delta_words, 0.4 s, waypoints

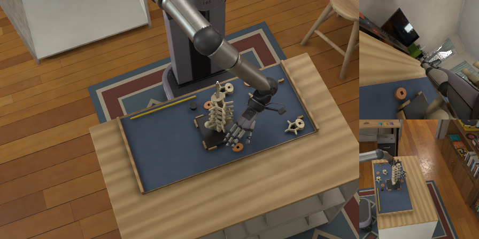R 104 1617 698, -24 93 -28, -60 -37 -71, 25, tips 54 83 64, 22 118 84, 3 122 92, -14 114 89. Base. Camera 2475, -7 90 43, 100 7 0

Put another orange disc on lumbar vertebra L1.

R close 25t481473510i492429523m501416486r504430497 B500500500
